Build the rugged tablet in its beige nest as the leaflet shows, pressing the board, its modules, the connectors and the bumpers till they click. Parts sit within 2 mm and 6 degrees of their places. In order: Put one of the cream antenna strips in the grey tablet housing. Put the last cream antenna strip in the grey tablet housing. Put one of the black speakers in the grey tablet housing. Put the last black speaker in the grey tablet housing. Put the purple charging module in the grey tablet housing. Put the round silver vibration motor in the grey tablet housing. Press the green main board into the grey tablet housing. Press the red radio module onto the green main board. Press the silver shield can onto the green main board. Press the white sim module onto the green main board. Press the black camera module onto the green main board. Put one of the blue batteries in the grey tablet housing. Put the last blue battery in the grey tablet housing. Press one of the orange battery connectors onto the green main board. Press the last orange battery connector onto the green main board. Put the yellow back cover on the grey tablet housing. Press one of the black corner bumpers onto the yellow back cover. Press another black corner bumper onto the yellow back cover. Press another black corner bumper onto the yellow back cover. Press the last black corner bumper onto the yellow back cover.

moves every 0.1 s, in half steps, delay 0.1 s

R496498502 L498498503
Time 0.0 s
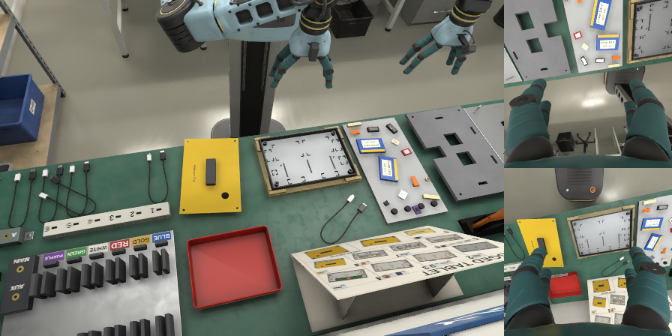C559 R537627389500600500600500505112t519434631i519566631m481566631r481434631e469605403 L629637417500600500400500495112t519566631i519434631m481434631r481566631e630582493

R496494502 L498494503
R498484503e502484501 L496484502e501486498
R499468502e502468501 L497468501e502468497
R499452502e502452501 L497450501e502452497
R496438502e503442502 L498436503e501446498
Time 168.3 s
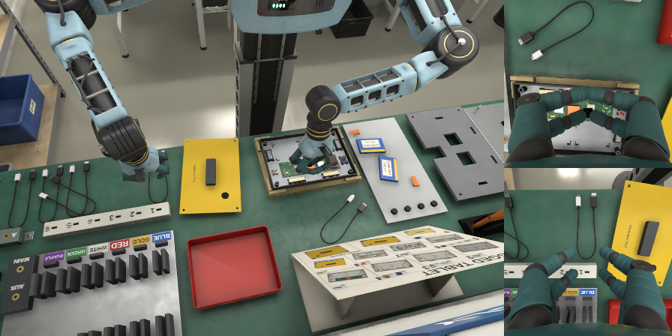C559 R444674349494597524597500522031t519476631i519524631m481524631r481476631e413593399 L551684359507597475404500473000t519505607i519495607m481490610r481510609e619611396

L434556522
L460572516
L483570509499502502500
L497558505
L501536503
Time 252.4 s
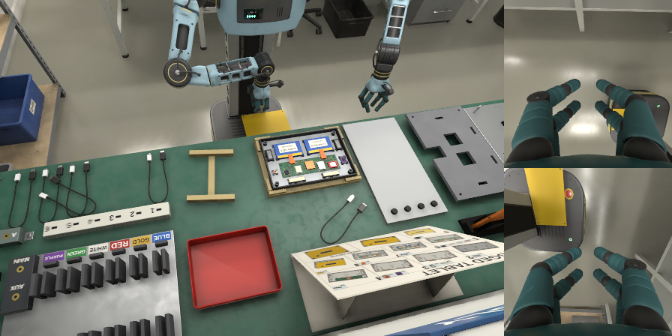C559 R520743470499600501527501404016t519484631i519516631m481516631r481484631e446685451 L634732465505597476402499478021t518519631i519482631m481481631r481519631e641642546

R499552502e500554500 L499550502e500554500
R499552502e500554500 L499552502e500554500
R499554502e500554500 L499552502e501554498
R497552501e500552500 L497552501e500552500
R497552501e500552500 L497550501e501552498
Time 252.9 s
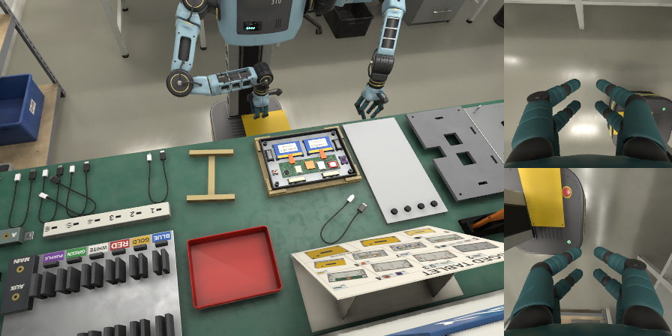C559 R520755470499600501527501404016t519484631i519516631m481516631r481484631e446696451 L634743465505597476402499478021t518519631i519482631m481481631r481519631e641654546

R497550501e500552500 L497550501e500552500
R500550500e501552498 L499550502e500552500
R500552500e501554498 L499552502e500554500
R500556500e502556501 L499556502e501556498
R499554502e500554500 L499552502e500554500
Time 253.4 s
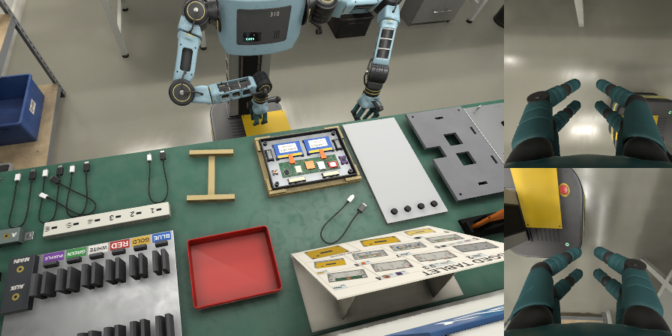C559 R520766470499600501527501404016t519484631i519516631m481516631r481484631e446707451 L634754465505597476402499478021t518519631i519482631m481481631r481519631e641665546

R499552502e500552500 L497550501e500554500
R499550502e500552500 L497548501e500552500
R497550501e500552500 L497550501e501552498
R497550501e500552500 L499550502e500552500
R497548501e501550498 L500546500e500552500
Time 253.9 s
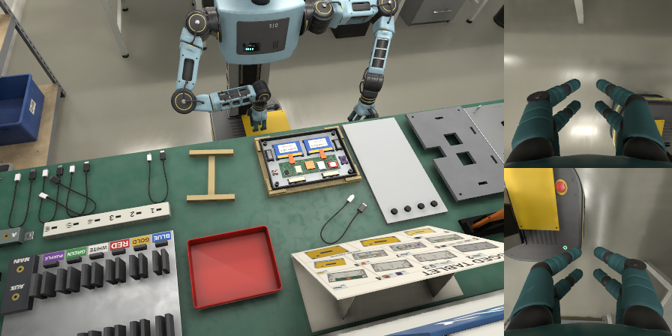C559 R520777470499600501527501404016t519484631i519516631m481516631r481484631e446719451 L634765465505597476402499478021t518519631i519482631m481481631r481519631e641676546

R499542502e502550497 L500540500e500552504
R499534502e502542497 L499532502e500544504
R499526502e501532498 L499524502e499532502
R499516502e500518500 L499516502e500520500
hold
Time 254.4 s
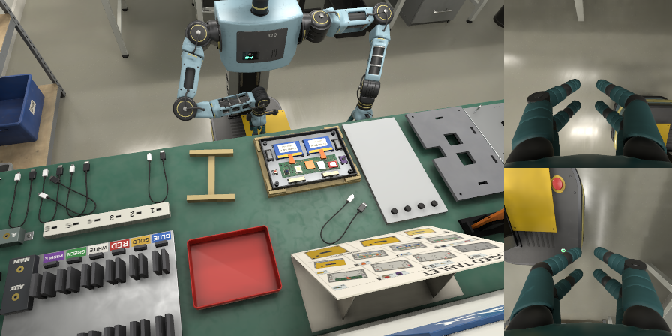C559 R520785470499600501527501404016t519484631i519516631m481516631r481484631e446728451 L634773465505597476402499478021t518519631i519482631m481481631r481519631e640686547

hold
hold
hold
R493512500
R487524499
R476542502
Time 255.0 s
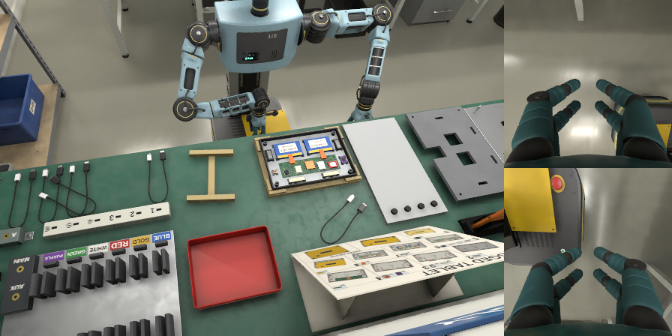C559 R519786470499600501527501404016t519484631i519516631m481516631r481484631e446729451 L634774465505597476402499478021t518519631i519482631m481481631r481519631e640687547

R468556507i500501500m500501500r500499500
R459572518499500497500
R456584532500500496500t500497500i500503500m500503500r500497500
R455590550501502491500
R454592566503504488500t500495500i500505500m500505500r500495500
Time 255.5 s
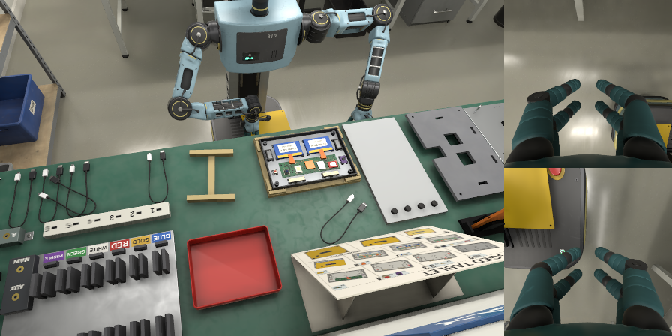C559 R512800474500600501526501404019t519482631i519518631m481517631r481482631e440732455 L634774465504597476402499478021t518519631i519482631m481481631r481519631e640687547

R459588578503504483500e454522547
R465584588505504480500t500495500i500505500m500506500r500494500e457520549
R471576597503504479500i500504500e464522553
R474572603504504477500t500495500i500505500m500505500r500495500e468524558
R479568608503504479500e476526560
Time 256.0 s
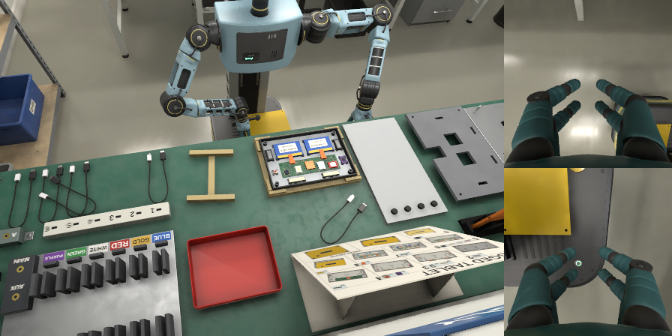C559 R505818491512599503523500403032t519476631i519524631m481524631r481476631e431737465 L634774465504597476402499478021t518519631i519482631m481481631r481519631e640687547

R483564608505504480500t500496500i500504500m500504500r500496500
R488556607505504484500t500498500r500498500
R493550603503502488500
R497542589501502491500
R500534574e515524541
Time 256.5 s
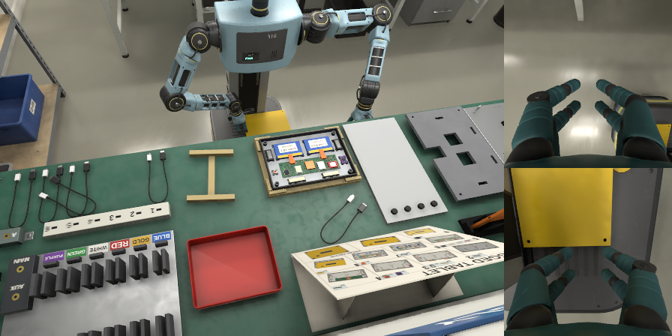C559 R503831513524597505521500402040t519472631i519528631m481528631r481472631e428743478 L634774465504597476402499478021t518519631i519482631m481481631r481519631e640687547

R501524554
R501516538
R501510522
hold
hold
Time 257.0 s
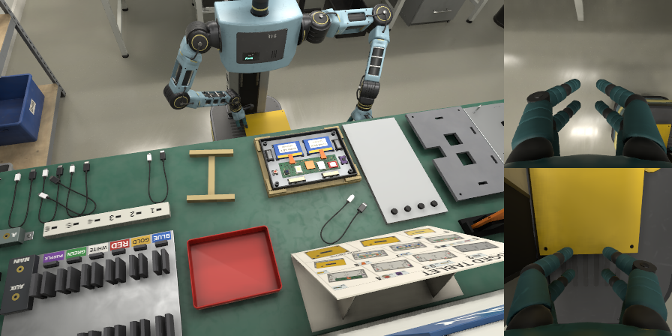C559 R503836522525597505521500402040t519472631i519528631m481528631r481472631e431747485 L634774465505597476402499478021t518519631i519482631m481481631r481519631e640687547

hold
hold
hold
R498500499
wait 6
R501510498503500490500
R504518498506500482500
R505524499505500484500
R508524502502500489500
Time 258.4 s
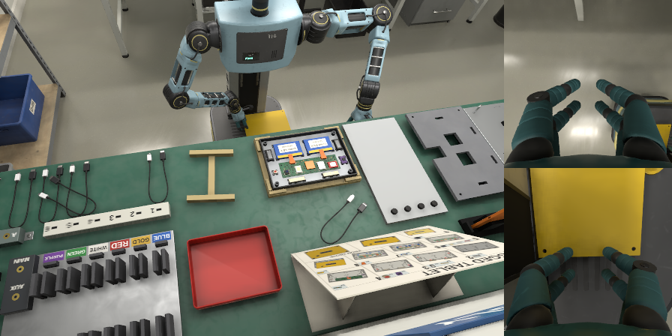C559 R504838522531595507521500402040t519472631i519528631m481528631r481472631e430747485 L634774465505597476402499478021t518519631i519482631m481481631r481519631e640687547

R511520504
R514514504
R516506505
R516502505
R518500506
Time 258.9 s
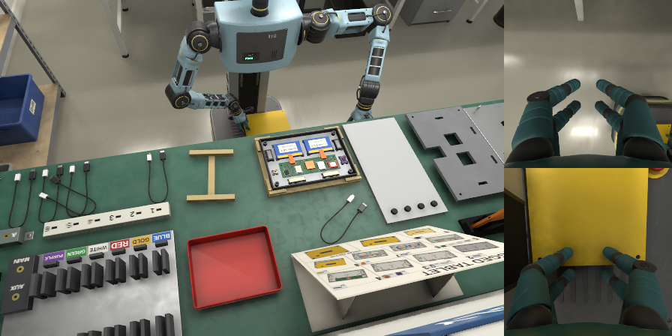C559 R506841523533594507521500402040t519472631i519528631m481528631r481472631e432748487 L634774465505597476402499478021t518519631i519482631m481481631r481519631e640687547

R519500504
R521500503
R523500504
R526500506r500499500
R531500507e526510499
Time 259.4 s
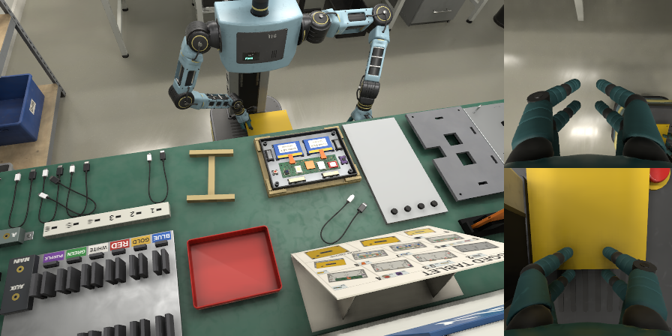C559 R511841524533594507521500402040t519472631i519528631m481528631r481472631e435749488 L634774465505597476402499478021t518519631i519482631m481481631r481519631e640687547

R531500507e529510498
R531500507
R531500507
R531498507m500500501
R533498508
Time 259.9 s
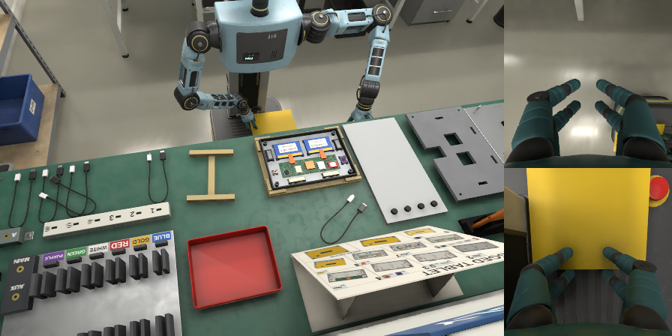C559 R517841525533594507521500402040t519472631i519528631m481528631r481472631e441751488 L634774465505597476402499478021t518519631i519482631m481481631r481519631e640687547

R531500507
R531500507
R528500507
R526498506m500499500
R524498507
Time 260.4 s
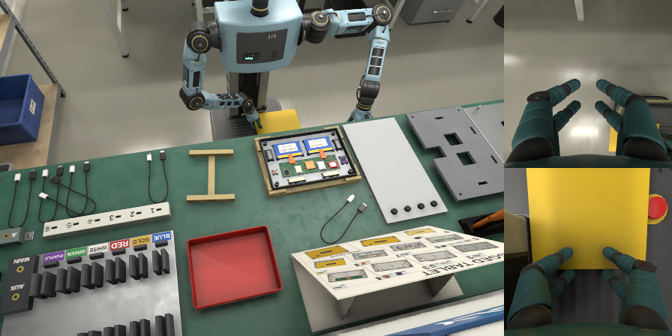C559 R524841527533594507521500402040t519472631i519528631m481528632r481471631e446753490 L634774465505597476402499478021t518519631i519482631m481481631r481519631e640687547

R522500506
R519500504m500500499
R517500503
R512500503
R508500502
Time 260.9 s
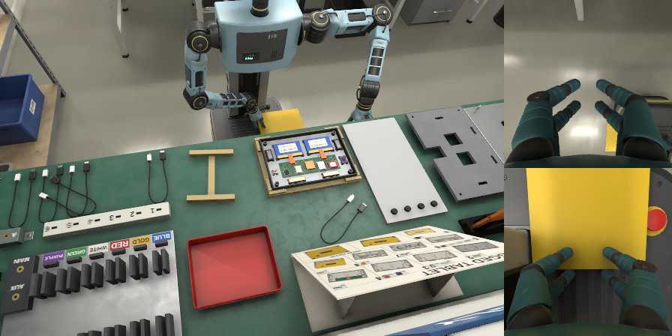C559 R528841528533594507521500402040t519472631i519528631m481528631r481471631e450754492 L634774465505597476402499478021t518519631i519482631m481481631r481519631e640687547

R506498501e509500493
R500494500r500501500
R494486499
R487476499
R485470498
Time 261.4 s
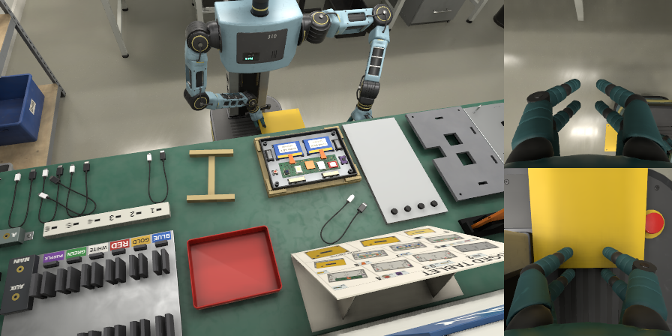C559 R529840528534594507521500402040t519472631i519528631m481528631r481472631e450754491 L634774465505597476402499478021t518519631i519482631m481481631r481519631e640687547

R489476498
hold
hold
hold
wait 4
R494496490
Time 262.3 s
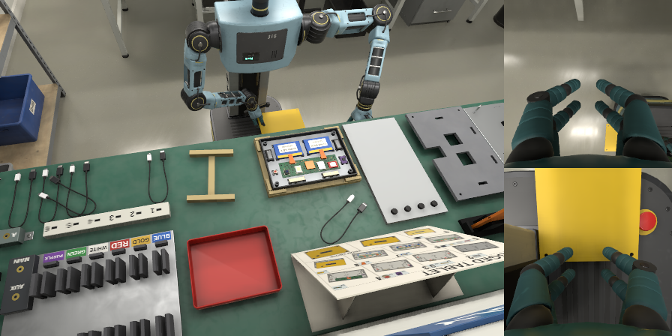C559 R527836527534594507521500402040t519472631i519528631m481528631r481472631e447753490 L634774465505597476402499478021t518519631i519482631m481481631r481519631e640687547

R488492477
R478484459
R470478445
R459470427e453470445
R451462413501500503500
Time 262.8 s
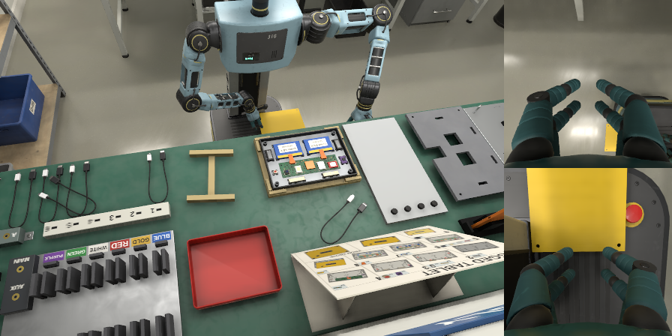C559 R523833520534594507521500402040t519472631i519528631m481528631r481472631e443751486 L634774465505597476402499478021t518519631i519482631m481481631r481519631e640687547

R441454403499500506500
R437448398498500508500
R433444396498500511500
R433442393497500512500e441432442
R432438395496500514500e446428445
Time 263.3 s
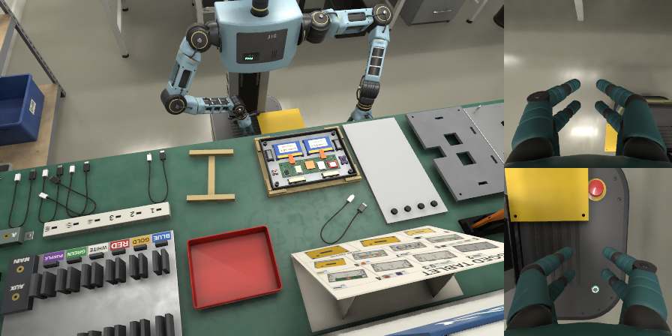C559 R510823500529595507521501402040t519472631i519528631m481528631r481472631e430741473 L634774465505597476402499478021t518519631i519482631m481481631r481519631e640687547

R432436398495500516500
R431434400496500519500
R432432402496500519500
R434428403496500519500
R434426403496500519500
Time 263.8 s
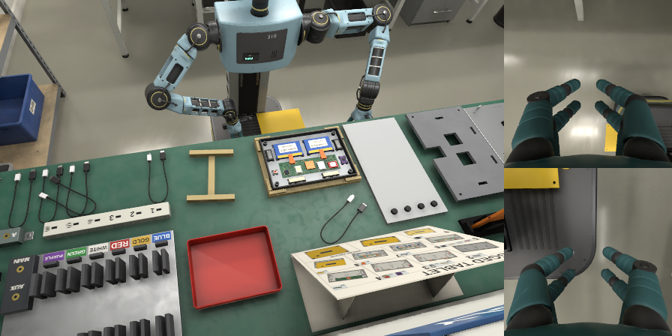C559 R496809478518598504521500402040t519472631i519528631m481528631r481472631e418726464 L634774465505597476402499478021t518519631i519482631m481481631r481519631e640687547

R434422406495500520500r500499500
R435418409496500519500
R437412414496500519500
R441408419497500517500
R447406428499500513500
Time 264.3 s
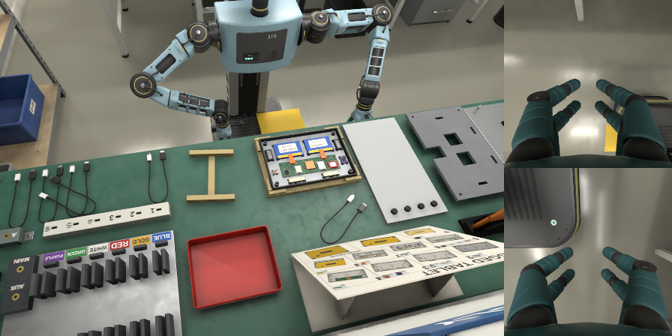C559 R482792458506600501520500402040t519472631i519528631m481528631r481472631e409711462 L634774465505597476402499478021t518519631i519482631m481481631r481519631e640687547

R455408439499500509500
R468416456
R478428471
R487444483
R492460490
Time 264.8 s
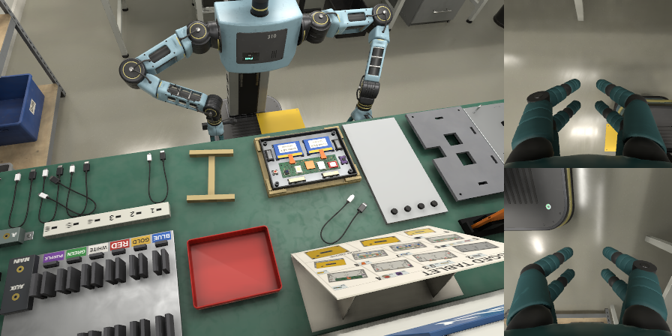C559 R475774448501600500520500402040t519472631i519528631m481528631r481471631e403700466 L634774465505597476402499478021t518519631i519482631m481481631r481519631e640687547

hold
R498490499499500502500
R499496502
R499498502
hold
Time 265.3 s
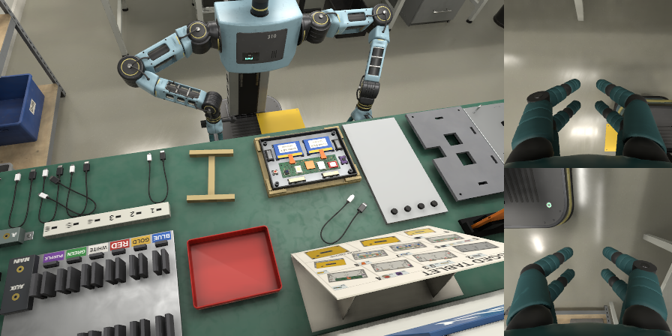C559 R474770447500600500521500402040t519472631i519528631m481528631r481471631e402698466 L634774465505597476402499478021t518519631i519482631m481481631r481519631e640687547

hold
L498502503502498501500
L496514519509492505500
L493540547524480514500
L487568585543462525500
L476590628565444536500
L460596667583426544500
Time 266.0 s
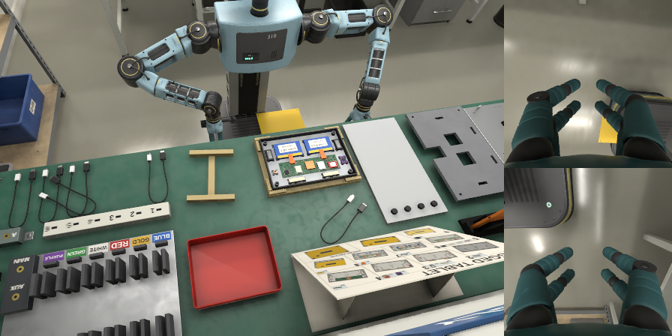C559 R474770447500600500521500402040t519472631i519528631m481528631r481471631e402698466 L633780472499599488405496468021t518519631i519482631m481481631r481519631e641688545

L440588697602410548500
L421568711620398549500
L406538709633388546500
L396510689641384543500e497562454
L397488660643384540500e490574469
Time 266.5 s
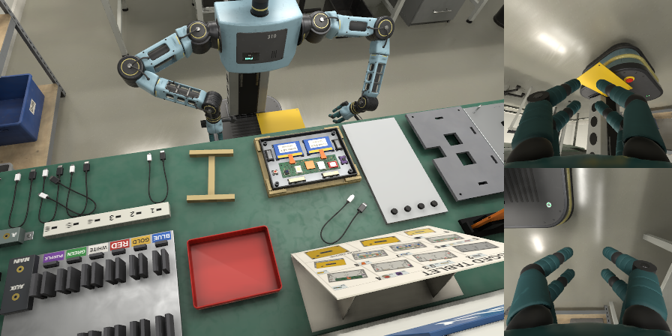C559 R474770447500600500521500402040t519472631i519528631m481528631r481471631e402698466 L619797513455578543445514418021t518519631i519482631m481481631r481519631e642693536

L407478624641386536500
L423476587632390531500
L445484558621396527500
L468494539605406522500
L488504528588418519500
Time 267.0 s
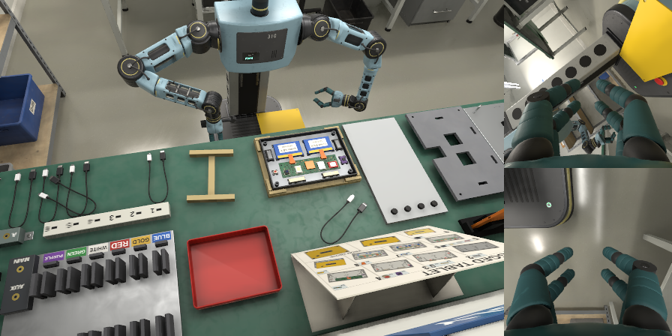C559 R474770447500600500521500402040t519472631i519528631m481528631r481471631e402698466 L601792538409520536494580440021t518519631i519482631m481481631r481519631e639709532

L500508521572430516500
L506510517554444511500
L507508516538458506500
L507506511523474504500
L503502506
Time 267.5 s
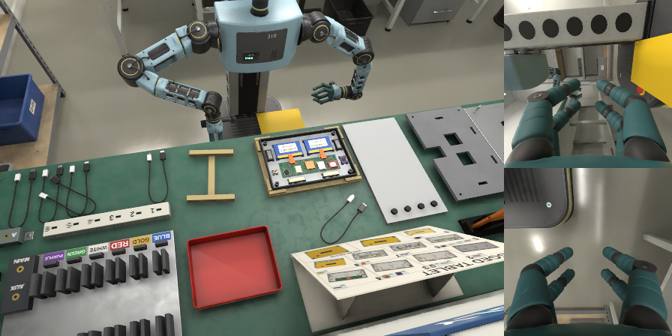C559 R474770447500600500521500402040t519472631i519528631m481528631r481471631e402698466 L599793542401500485501600495021t518519631i519482631m481481631r481519631e634720537

hold
hold
hold
R499502502 L500502500
R499510502e502506497 L500510500e502508504
R499522502e500518496 L500522500e502520504
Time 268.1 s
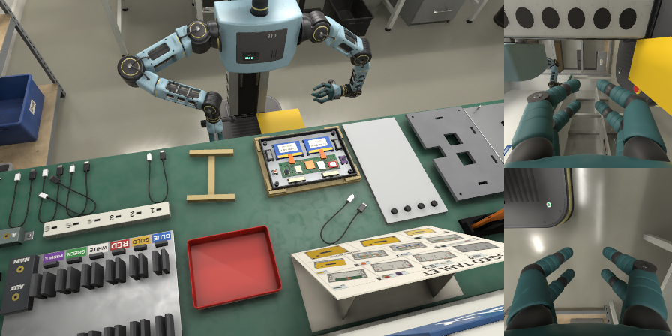C559 R474770447500600500521500402040t519472631i519528631m481528631r481471631e402698466 L599793542402500479500600500021t518519631i519482631m481481631r481519631e633721538

R500536500e501534498 L499536502e503534502
R500548500e501548498 L499548502e500546500
R500560500e501556498 L499558502e496560500
R499566502e501560498 L500566500e491568499
R499566502e501560498 L500566500e493568500
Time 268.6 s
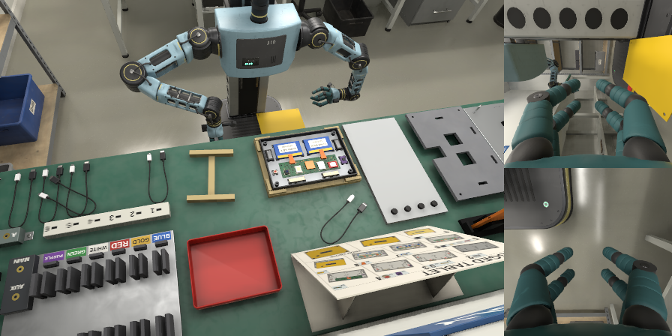C559 R474779447500600500521500402040t519472631i519528631m481528631r481471631e402705466 L599801542402500479500600500021t518519631i519482631m481481631r481519631e633729538

R497560501e500558500 L497562501e497560501
R498558499e500558500 L499560502e500558500
R500558500e500558500 L499558502e501556498
R500558500e500560500 L500556500e501556498
R500556500e500558500 L500556500e500554500
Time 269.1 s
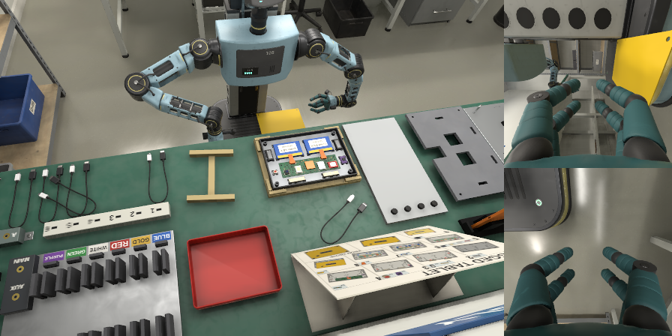C559 R474792447500600500521500402040t519472631i519528631m481528631r481471631e402718466 L599815542402500479500600500021t518519631i519482631m481481631r481519631e632743538

R499554502e500556500 L500556500e500554500
R499558502e500558500 L500558500e500558500
R499556502e500558500 L499556502e500556500
R500558500e500558500 L499556502e500556500
R500556500e500556500 L499556502e500554500
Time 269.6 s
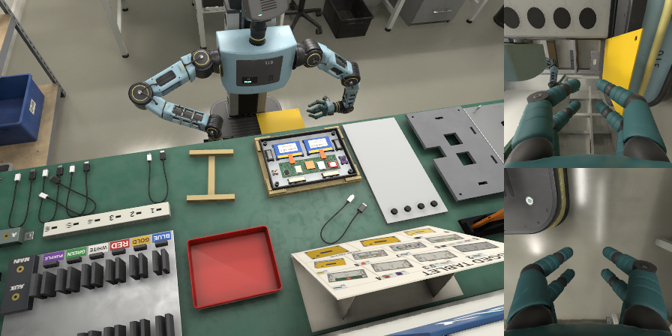C559 R474804447500600500521500402040t519472631i519528631m481528631r481471631e402730466 L599827542402500479500600500021t518519631i519482631m481481631r481519631e632755538

R500556500e500556500 L500556500e500556500
R499554502e500556500 L500554500e500554500
R499552502e500554500 L500554500e500552500
R499548502e499552502 L500548500e504546500
R500540500e499550502 L500540500e512536500
